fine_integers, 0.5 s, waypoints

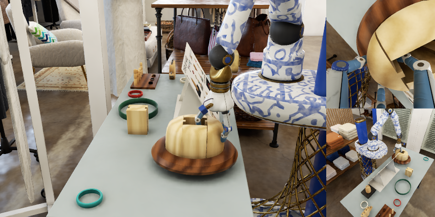R 251 282 111, 1 -2 -100, 59 -80 2, 63, tips 0 -37 146, 39 23 147, -31 20 146. Base. Camera 153 1281 631, 24 -88 -40, -97 -26 -1
25139,28196,11110,29615,9768,-5,6286,0,-3687,14581,3862,2272,14672,-3076,1987,14587,0,0,0

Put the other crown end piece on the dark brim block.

25013,28118,10986,29618,9767,-14,6629,0,-3794,14586,4021,2305,14672,-3173,2043,14585,39,-27,1
